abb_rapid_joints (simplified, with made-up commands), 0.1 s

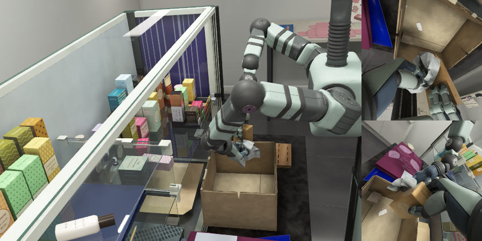R joints 118 35 62 131 28 5 -64, 370 2 370, -2 9 -100, 36 93 8, 38, tips 14 12 105, 17 63 106, 3 62 105, -10 62 102. L joints 119 24 22 105 -14 -52 85, 375 43 342, -40 -92 -5, 28 -18 94, 0, tips 7 -39 102, 18 -39 104, 3 -46 109, -10 -38 103. Torso joints 823. Base. Camera 269 1230 1093, 24 -85 -46, -97 -21 -11
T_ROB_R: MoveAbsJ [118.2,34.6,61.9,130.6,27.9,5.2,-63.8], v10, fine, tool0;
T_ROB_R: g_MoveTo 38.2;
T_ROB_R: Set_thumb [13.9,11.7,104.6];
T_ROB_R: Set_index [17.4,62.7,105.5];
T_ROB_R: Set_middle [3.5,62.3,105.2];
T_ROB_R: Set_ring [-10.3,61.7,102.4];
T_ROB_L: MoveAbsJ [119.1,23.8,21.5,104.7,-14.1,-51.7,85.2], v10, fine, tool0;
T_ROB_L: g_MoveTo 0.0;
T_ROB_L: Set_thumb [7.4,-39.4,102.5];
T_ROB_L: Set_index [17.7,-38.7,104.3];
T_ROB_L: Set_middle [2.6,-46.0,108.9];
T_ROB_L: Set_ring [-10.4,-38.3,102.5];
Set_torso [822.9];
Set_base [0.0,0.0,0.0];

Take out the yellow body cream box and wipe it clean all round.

T_ROB_R: g_MoveTo 23.3;
T_ROB_R: Set_thumb [16.6,46.6,94.5];
T_ROB_R: Set_index [16.9,43.3,100.5];
T_ROB_R: Set_middle [3.2,53.1,102.8];
T_ROB_R: Set_ring [-10.3,58.3,101.8];
T_ROB_L: MoveAbsJ [115.5,22.8,21.4,102.6,-14.6,-50.5,83.7], v150, fine, tool0;
T_ROB_L: Set_thumb [16.0,-64.2,88.7];
T_ROB_L: Set_index [15.3,-23.6,96.3];
T_ROB_L: Set_middle [4.5,-29.1,99.5];
T_ROB_L: Set_ring [-10.4,-38.4,102.4];
Set_base [0.0,0.2,0.0];
